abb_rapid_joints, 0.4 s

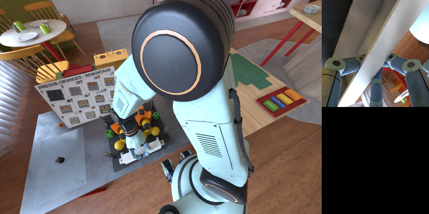R joints -38 21 126 15 54 -153, 153 234 907, -52 -4 -86, -86 0 52, 5, tips 0 -12 144, 7 6 143, -6 6 144. Torso joints 255. Base. Camera 38 183 1489, 49 -21 -85, -38 -92 0
MoveAbsJ [-38.4,20.5,125.6,14.9,53.8,-153.1], vmax, fine, tool0;
g_MoveTo 4.6;
Set_thumb [0.0,-12.5,144.5];
Set_index [7.3,6.4,143.3];
Set_middle [-6.3,6.2,143.5];
Set_torso [255.0];
Set_base [0.0,0.0,0.0];

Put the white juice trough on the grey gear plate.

MoveAbsJ [-38.3,21.6,125.8,15.1,52.6,-153.5], vmax, fine, tool0;
g_MoveTo 0.0;
Set_thumb [0.0,-4.5,141.5];
Set_index [0.3,0.4,139.3];
Set_middle [-0.5,0.3,139.6];
Set_base [0.1,0.2,0.0];
